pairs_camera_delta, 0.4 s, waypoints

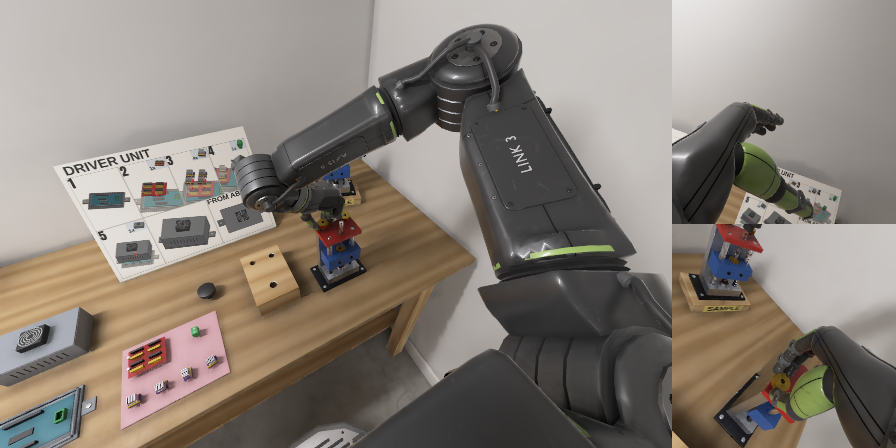R -31 -7 575, 8 63 77, 68 -60 42, 16, tips 14 30 124, 24 60 124, 6 63 125, -10 43 56, -22 42 51. L -349 -128 92, 25 -33 91, 83 55 -3, 96, tips 15 12 123, 21 -106 124, 4 -106 125, -13 -107 122, -28 -104 102. Base. Head -29 45. Camera 583, 0 -71 -71

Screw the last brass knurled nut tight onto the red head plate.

R: position x=+2 y=+2 z=+0 rotation rx=-0.3 ry=+37.1 rz=+37.4 grip=-16 thumb thumb_x=+2 thumb_y=+26 thumb_z=-10 index index_x=-2 index_y=-10 index_z=-3 middle middle_x=-1 middle_y=-16 middle_z=-7 ring ring_x=+0 ring_y=+0 ring_z=+0 little little_x=+0 little_y=+0 little_z=+0 | L: position x=-1 y=+0 z=+1 rotation rx=+0.0 ry=+0.0 rz=+0.0 | base forward=+0 left=+0 turn_left=+0.0
